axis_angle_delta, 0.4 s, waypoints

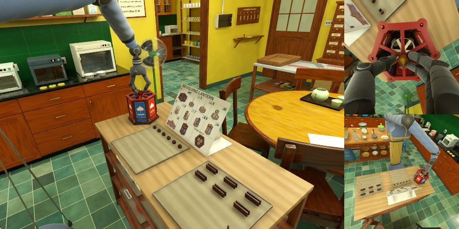R 901 86 216, 0 -1 -100, -73 69 -1, 31, tips 0 -27 176, 15 26 178, -15 26 178. Base. Camera 307 -1088 679, 52 72 -45, 80 -60 -5

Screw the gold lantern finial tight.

position: 0.1 0.2 0.1; rotation: 0.00 0.01 1.00 46.7; gripper: 3.1; thumb: 0.0 0.0 0.0; index: 0.0 0.0 0.0; middle: 0.0 0.0 0.0
